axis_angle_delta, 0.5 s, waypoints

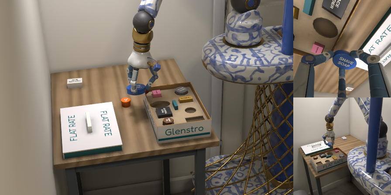R 504 137 110, 12 0 -99, 99 -2 12, 49, tips 0 -32 146, 28 16 146, -29 16 146. Base. Camera 716 1692 959, -13 -86 -50, -98 18 -5

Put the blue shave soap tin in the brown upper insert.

position: -7.8 4.1 -0.1; rotation: 0.06 0.89 0.44 0.6; gripper: 3.4; thumb: 0.0 0.7 -0.2; index: -1.1 -0.6 -0.3; middle: 1.1 -0.5 -0.3
base: 0.0 0.0 0.0
